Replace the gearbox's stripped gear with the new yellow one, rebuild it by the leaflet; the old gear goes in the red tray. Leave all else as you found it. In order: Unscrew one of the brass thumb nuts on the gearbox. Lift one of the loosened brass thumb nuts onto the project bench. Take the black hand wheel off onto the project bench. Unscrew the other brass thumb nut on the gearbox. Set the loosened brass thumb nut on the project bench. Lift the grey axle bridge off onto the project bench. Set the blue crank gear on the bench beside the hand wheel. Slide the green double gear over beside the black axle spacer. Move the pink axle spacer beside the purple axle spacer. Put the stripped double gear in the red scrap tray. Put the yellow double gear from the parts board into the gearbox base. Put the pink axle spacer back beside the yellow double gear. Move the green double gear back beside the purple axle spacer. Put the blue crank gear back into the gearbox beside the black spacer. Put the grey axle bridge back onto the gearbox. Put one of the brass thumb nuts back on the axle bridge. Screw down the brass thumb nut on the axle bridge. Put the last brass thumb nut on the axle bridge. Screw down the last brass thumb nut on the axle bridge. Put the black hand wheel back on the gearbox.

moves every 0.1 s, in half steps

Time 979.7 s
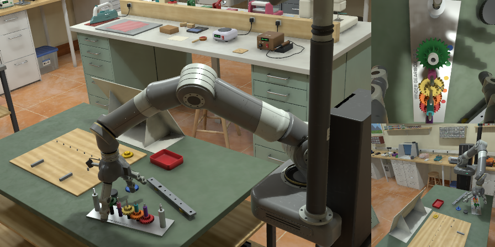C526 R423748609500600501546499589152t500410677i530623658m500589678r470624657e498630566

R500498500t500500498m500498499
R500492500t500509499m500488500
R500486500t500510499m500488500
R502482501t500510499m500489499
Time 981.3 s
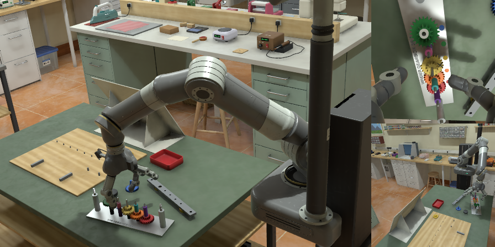C526 R430739605502600503564497576061t500447676i530622660m500532661r470625657e504624560

R505508498503506497500t500512491m500493499
R503510497503504499500t500512487
R505510498501504498500t500512485m500497500
R504506499t500511489
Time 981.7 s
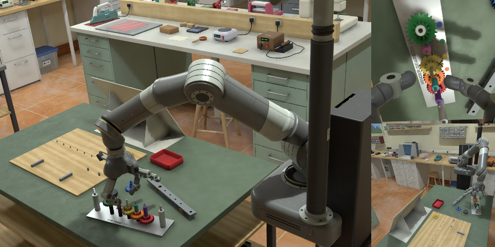C526 R431742605504600504567494574039t500463661i530622660m500526660r470625657e503625559

Rt500508494
Rt500506499
Rt500496504m500497498
Rt500503500i500500499m500487494r500496504
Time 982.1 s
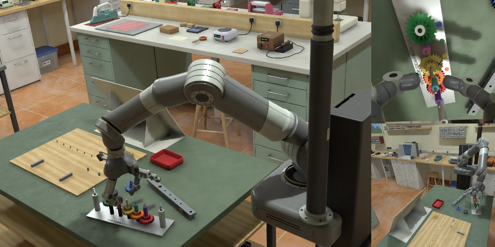C526 R431742605504600504567494574033t500468659i530622660m500524659r470624657e503625559

Rt500504500i500504497m500501500r500501500
hold
R500502500i500503497m500507503r500501499
R500514500502502501500i500503497
